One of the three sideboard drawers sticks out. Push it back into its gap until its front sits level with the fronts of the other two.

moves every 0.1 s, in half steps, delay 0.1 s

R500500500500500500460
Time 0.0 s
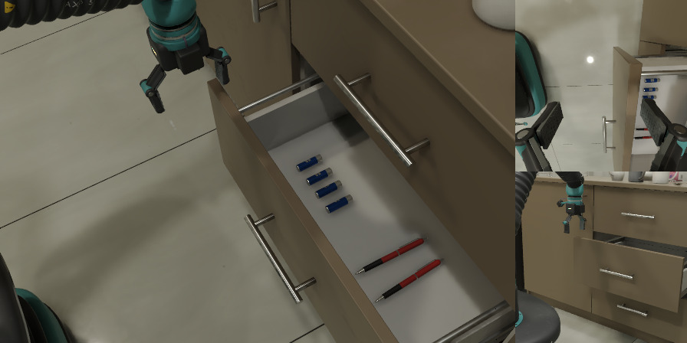C556 R464675406500600500589500546096e400585340

R503500492500502500460
R509502478500504500460
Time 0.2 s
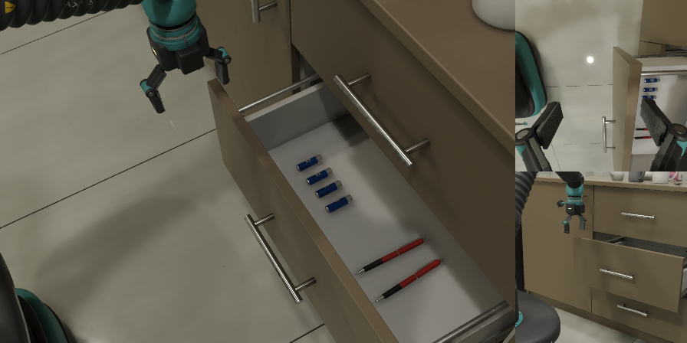C556 R464675405500600500589500546096e400585340

R517504461501506497500
R522506448504506494460
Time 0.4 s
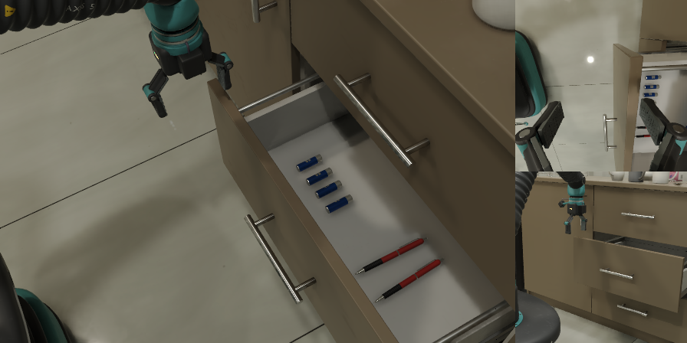C556 R465675401501600500590499544082e400584338

R526510430508508489460
R530514415512508483460
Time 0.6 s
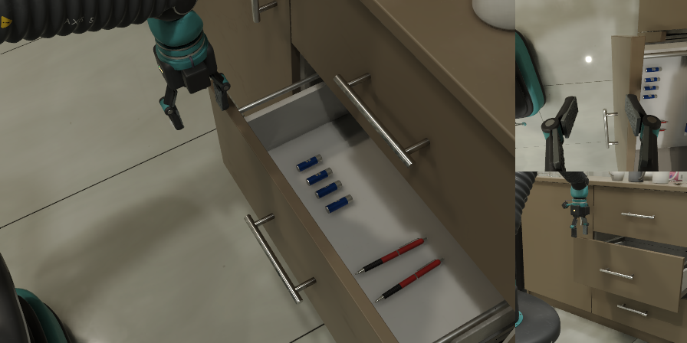C556 R469677392506600504591493541037e399581334

R530518406513508476460
R527520403515506471470
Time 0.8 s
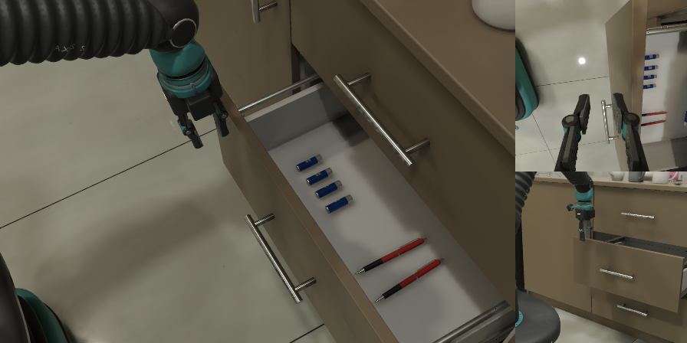C556 R472679382515598509591483538001e397577327

R525522408518504467500
R520524417517502465500
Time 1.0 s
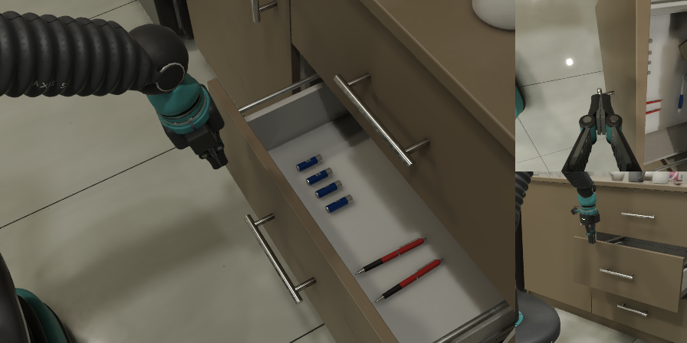C556 R475682372527595516589469535000e393573320

R518524427516500464500
R516524437516498464500
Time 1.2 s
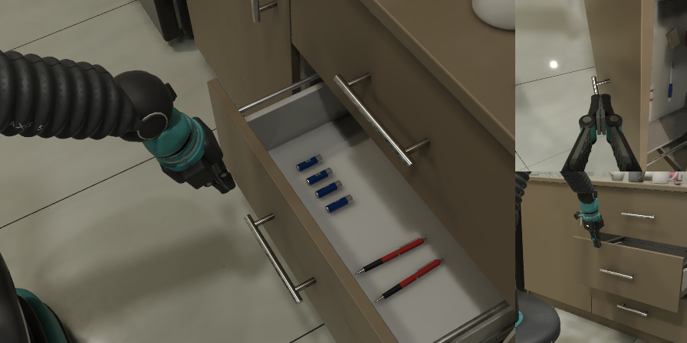C556 R477684365539590521584456533000e391571316

R515524444514498464500
R516526450513498463500
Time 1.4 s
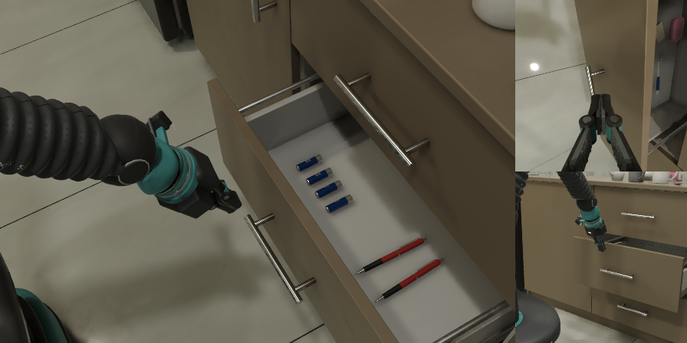C556 R478686360547585525579447531000e390570313

R517526456513496463500
R517528461513496463500
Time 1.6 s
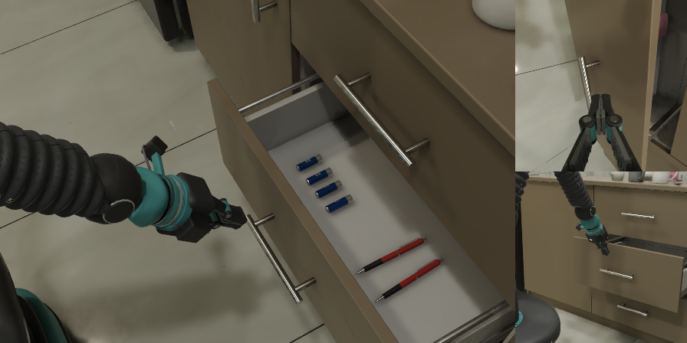C556 R480689356558576530570435529000e392570312

R516526468512496465500
R514524478510496469500
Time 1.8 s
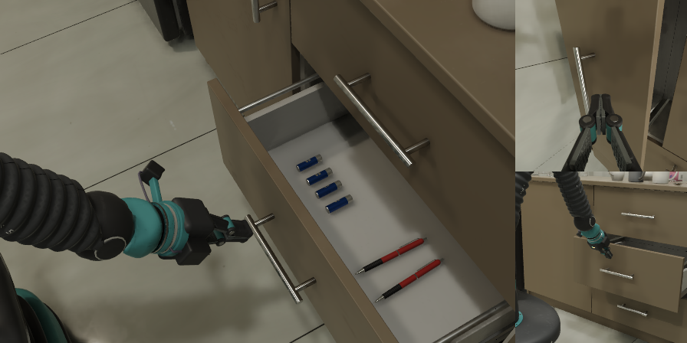C556 R482693352568564535559424527000e396572312

R512518488508496474500
R509516491508498479500
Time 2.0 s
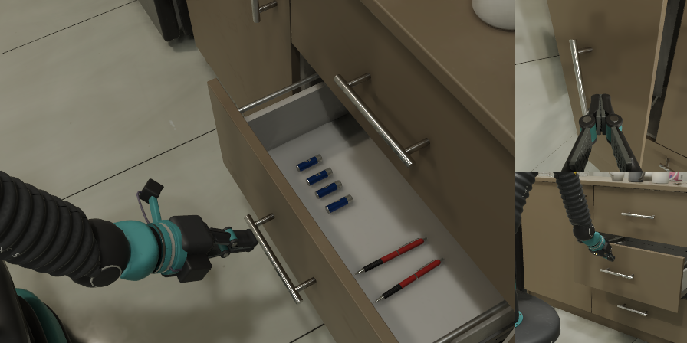C556 R483695351573557538551418525000e400574312

R506512495507498483500
R505510497505498487500
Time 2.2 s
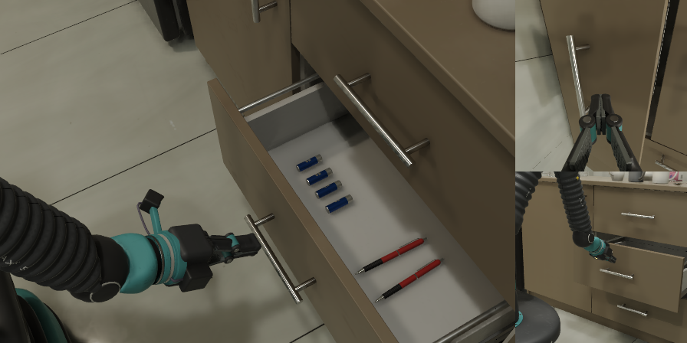C556 R484696350575553539548415524000e404576313

R504506500
R500504500501500497500
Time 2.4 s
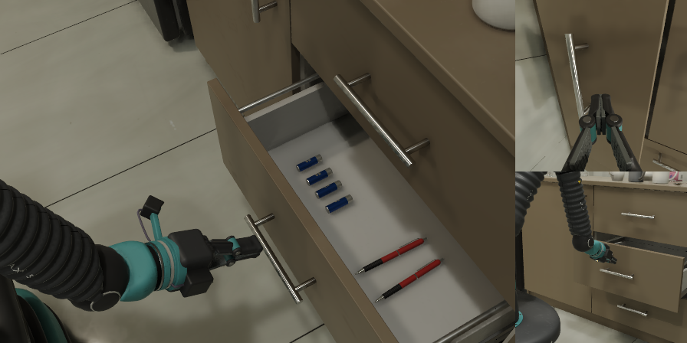C556 R484696350576551540545414523000e406578314

R500500500
hold
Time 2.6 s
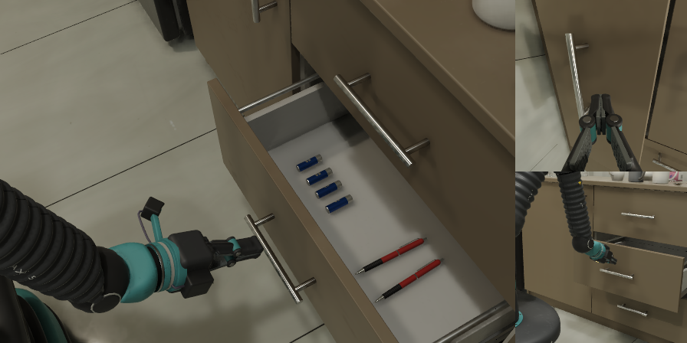C556 R484697350577550540545413523000e406578314

hold
R509500505
R520500510
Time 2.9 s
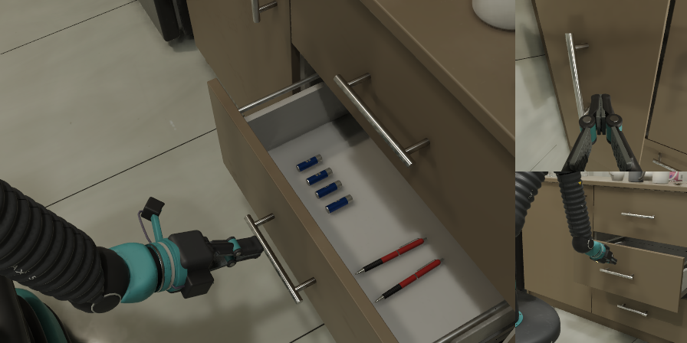C556 R485697350577550540545413523000e406578314

R532500516
R538498519
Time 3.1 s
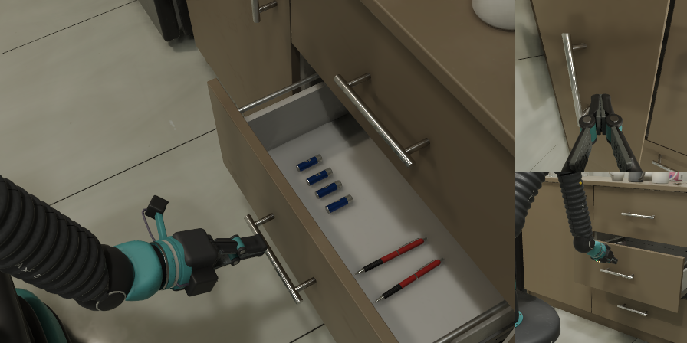C556 R488697352577550540545414523000e408579315

R542498522
R542498524
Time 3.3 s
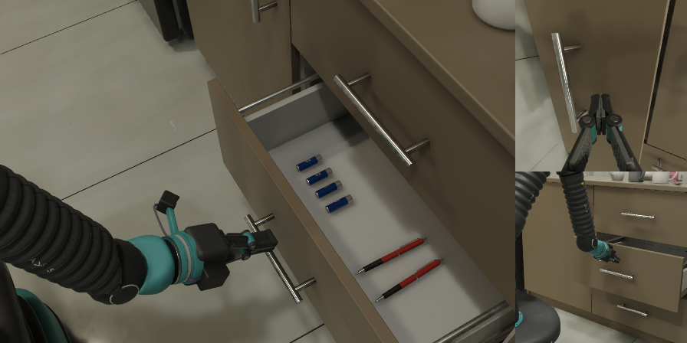C556 R492696354577550540545414523000e409580316

R545500525
R550498525
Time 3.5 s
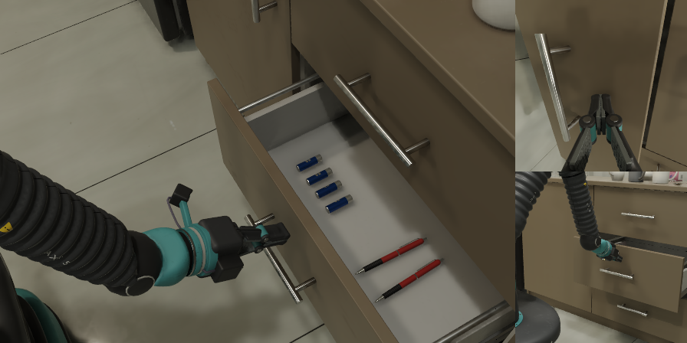C556 R497697357577550540545414523000e411582317

R561500531
R570500535
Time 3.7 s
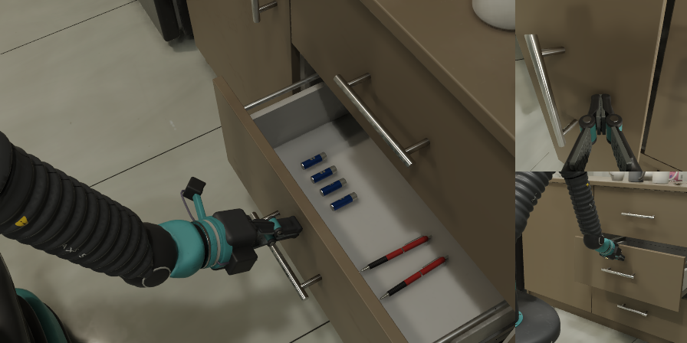C556 R503697360577550540545414523000e414584318

R574498538
R573498536
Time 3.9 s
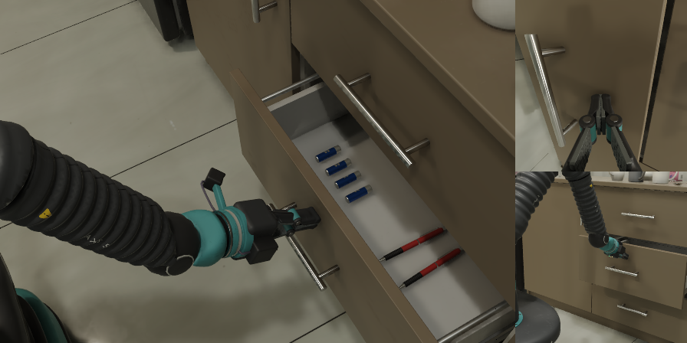C556 R509697363577550540545414523000e417587320

R570498535
R566498535
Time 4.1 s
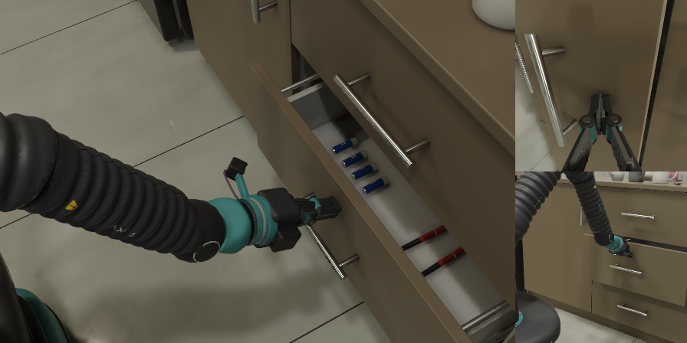C556 R519697368577551540545414523000e420591322

R557498531
R547500524
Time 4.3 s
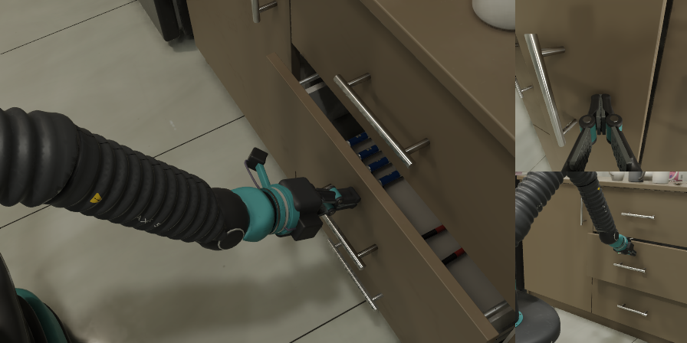C556 R525696372577551540545414523000e423594323

R535500519
R526500512
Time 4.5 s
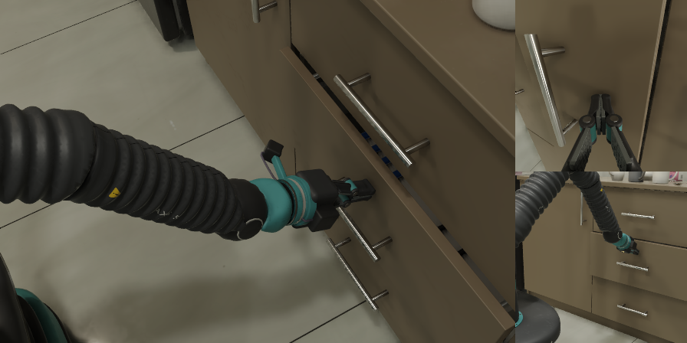C556 R529697374577550540545414523000e425596324

R518498509
R514498507
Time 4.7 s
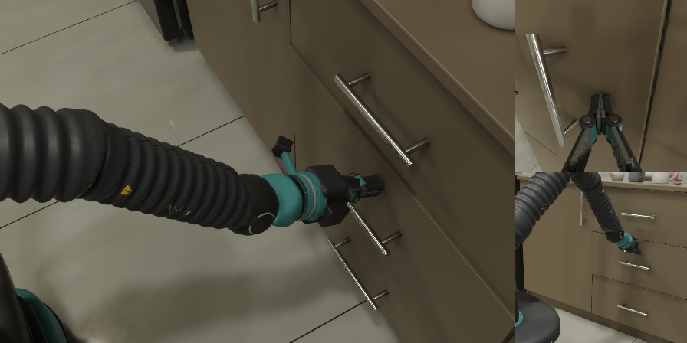C556 R531697374577550540545414523000e426597325

R509500505
R506500504
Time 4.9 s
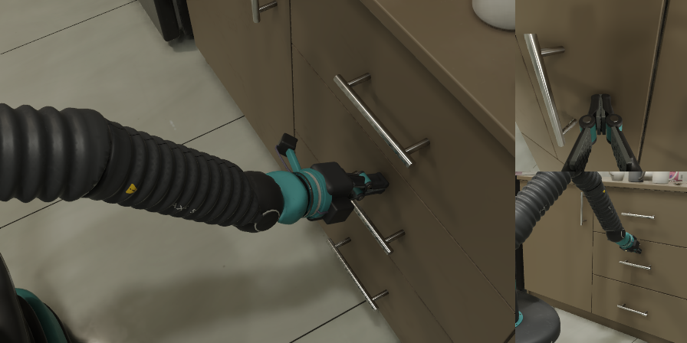C556 R532696375577550540545414523000e426597325

hold
hold
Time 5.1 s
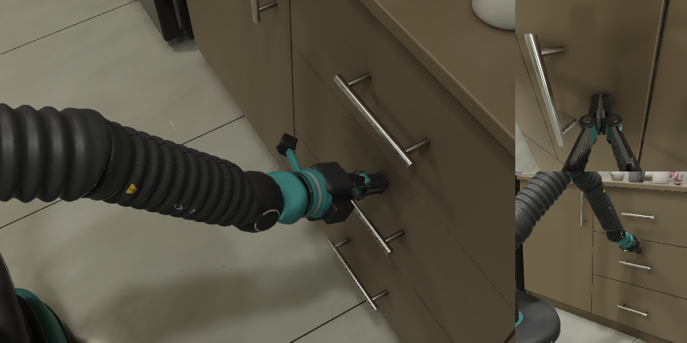C556 R532696375577550540545414523000e426597325

hold
R494498496
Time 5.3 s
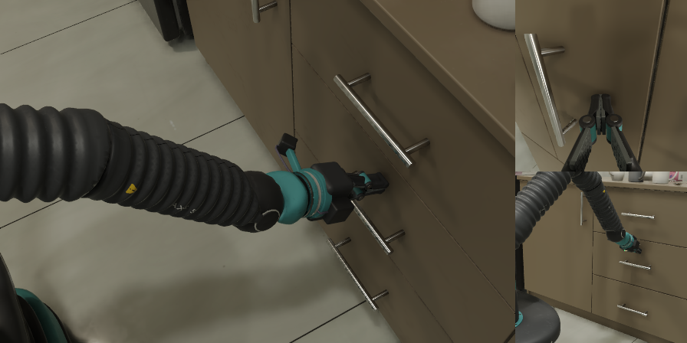C556 R532696375577550540545414523000e426597325

R477494489500500500540
R453488476500500500540
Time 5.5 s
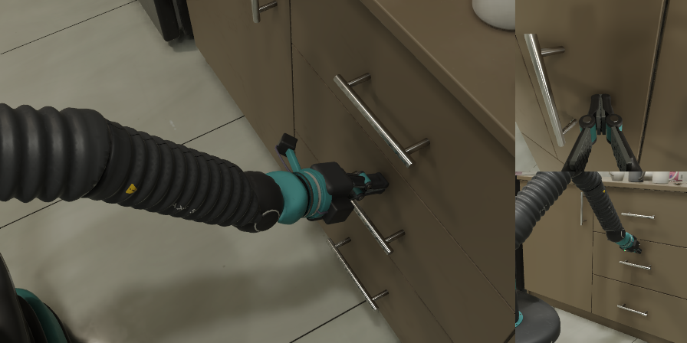C556 R530696374577550540545414523000e425596324

R435484467500500500540
R423482459500500500540
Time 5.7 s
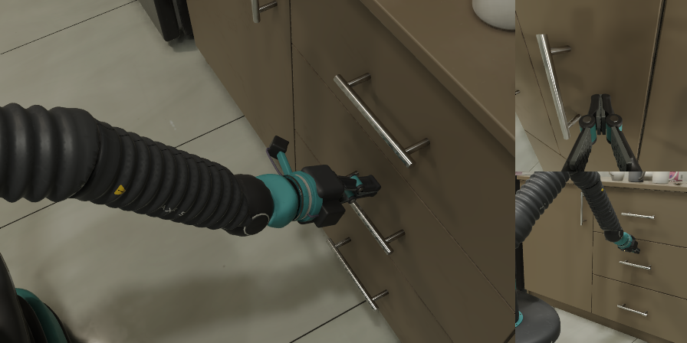C556 R525695372577550540545414523000e421592322

R417482456500500500540
R421484460500500500540
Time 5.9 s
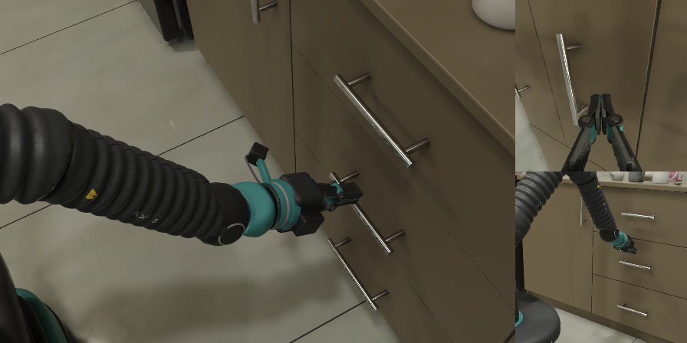C556 R514692366577550540544413523022e416586320

R433486466500500500540
R452490474500500500540
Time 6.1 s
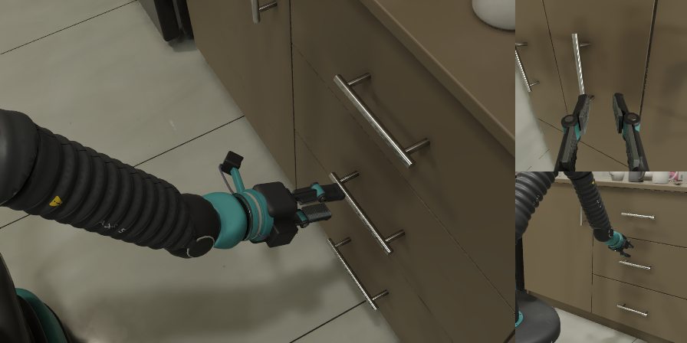C556 R507691362577550540544413523061e412582318

R467492482500500500536
R482496491
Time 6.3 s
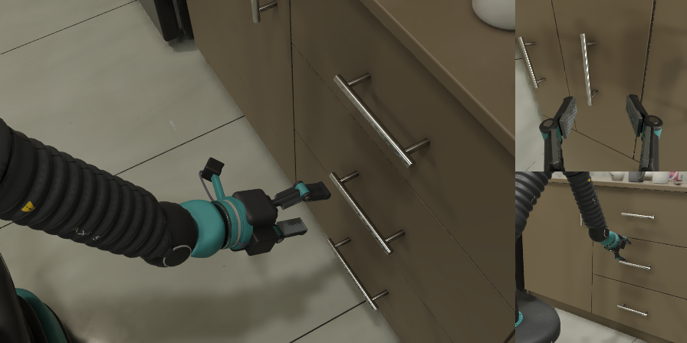C556 R503690360577550540544413523090e409581316

hold
hold
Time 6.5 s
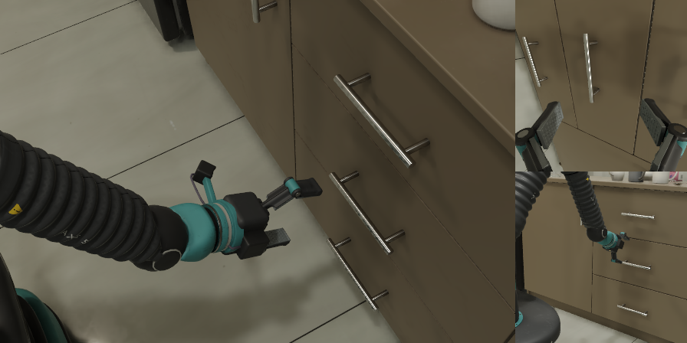C556 R503690360577550540544413523096e409580316

hold
hold
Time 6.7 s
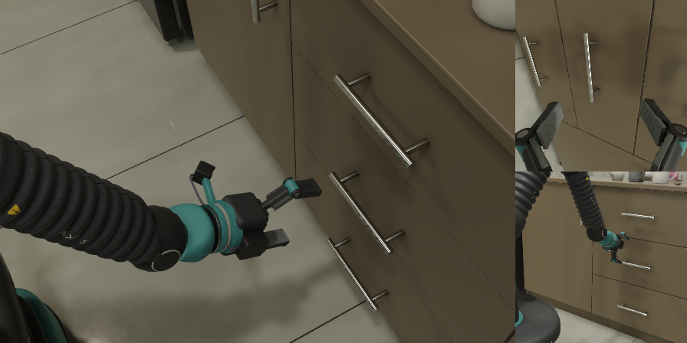C556 R503690360577550540544413523096e409580316

hold
hold
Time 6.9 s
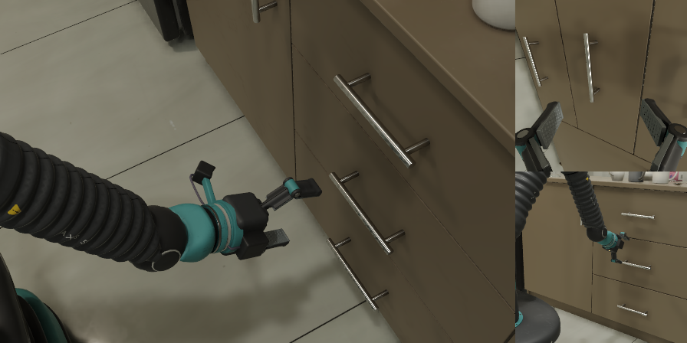C556 R503690360577550540544413523096e409580316

hold
hold
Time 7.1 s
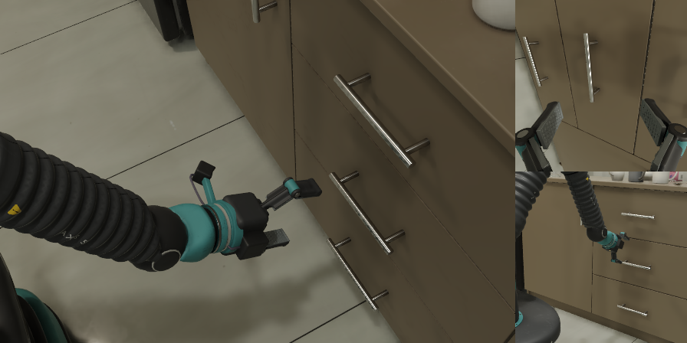C556 R503690360577550540544413523096e409580316

hold
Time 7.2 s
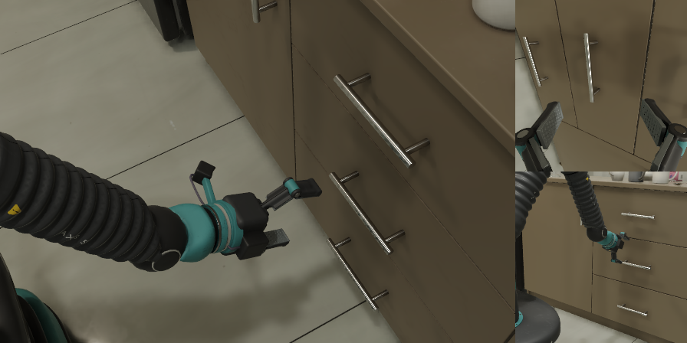C556 R503690360577550540544413523096e409580316

hold
R500500500
done
